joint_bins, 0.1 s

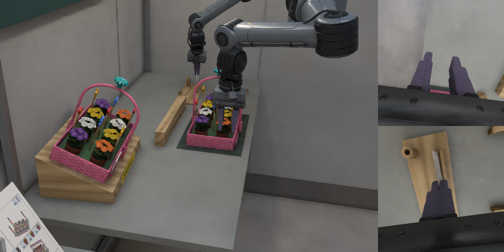R joints 80 46 -121 65 -58 -4 23, 515 -501 122, 1 -24 -97, -100 0 0, 1. L joints 95 104 -107 133 -82 -9 29, 239 459 282, 0 0 -100, 100 0 0, 30. Torso joints 632. Base. Camera 128 1611 834, 18 -88 -43, -98 -21 3

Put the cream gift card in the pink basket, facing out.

129 132 129 138 127 123 132 0 128 128 128 128 128 128 128 82 128 128 128 128
